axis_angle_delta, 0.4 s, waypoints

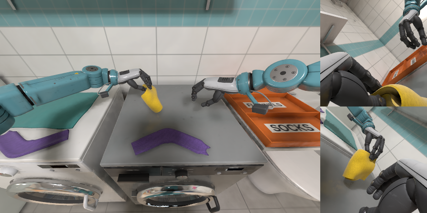R 547 -156 138, 28 26 -92, 51 78 37, 26, tips 15 26 124, 21 67 125, 4 68 125. L 651 56 139, 18 -65 -74, -22 70 -68, 5, tips 14 -33 125, 22 -52 126, 8 -53 127. Base. Head 0 40. Camera 209 0 394, 76 0 -65, 0 -100 0

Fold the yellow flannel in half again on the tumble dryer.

right position: 0.0 0.0 0.0; rotation: 0.59 -0.71 0.39 0.2; gripper: 2.7; thumb: 0.0 0.0 0.0; index: 0.0 0.1 0.0; middle: 0.1 0.0 0.0
left position: 2.6 -3.5 0.6; rotation: 0.67 0.30 0.68 16.2; gripper: 0.0; thumb: 0.5 -3.8 -1.7; index: -0.4 2.6 -1.3; middle: -0.3 1.5 -0.8
base: 0.0 0.0 0.0
head: 0.1 0.0
